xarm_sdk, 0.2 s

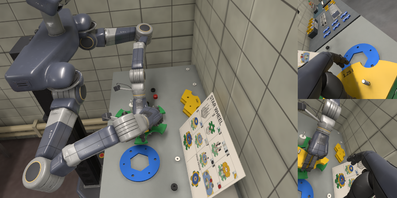R 370 -298 315, 10 19 -98, 46 86 21, 96, tips 15 -12 123, 24 106 124, 6 106 126, -10 40 66, -21 39 60. L 312 -139 146, -2 0 -100, -2 100 0, 89, tips 14 5 125, 24 -99 126, 7 -99 126, -10 -43 56, -20 -38 58. Base. Camera 390 -835 974, -2 72 -69, 100 -5 -7
right.set_servo_cartesian([370.0, -297.5, 315.1, 167.6, -0.1, 152.2])
right.set_gripper_position(850)
right.move_thumb(15.3, -12.2, 122.6)
right.move_index(24.0, 106.1, 124.1)
right.move_middle(6.0, 105.5, 125.7)
right.move_ring(-9.5, 40.0, 65.8)
right.move_little(-21.0, 38.9, 59.8)
left.set_servo_cartesian([312.5, -138.6, 146.4, -179.8, -1.3, -179.0])
left.set_gripper_position(792)
left.move_thumb(14.0, 5.3, 124.5)
left.move_index(24.4, -99.0, 125.9)
left.move_middle(6.6, -99.3, 125.5)
left.move_ring(-9.8, -42.8, 56.5)
left.move_little(-20.2, -37.5, 58.1)
base.move(0.0, 0.0, 0.0)

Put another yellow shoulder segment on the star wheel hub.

right.set_servo_cartesian([369.8, -297.7, 315.0, 167.6, -0.1, 152.2])
right.move_thumb(15.2, -12.2, 122.6)
right.move_index(23.9, 105.9, 123.9)
right.move_middle(6.0, 105.2, 125.9)
right.move_ring(-9.6, 40.0, 65.4)
right.move_little(-20.8, 38.9, 59.7)
left.set_servo_cartesian([315.0, -129.7, 178.8, -179.5, -0.9, -177.5])
left.set_gripper_position(850)
left.move_thumb(14.8, 8.7, 124.4)
left.move_index(23.4, -103.0, 125.9)
left.move_middle(6.6, -103.6, 125.4)
left.move_ring(-9.8, -40.8, 63.5)
left.move_little(-19.4, -38.1, 58.1)
base.move(-0.1, 0.2, 0.0)
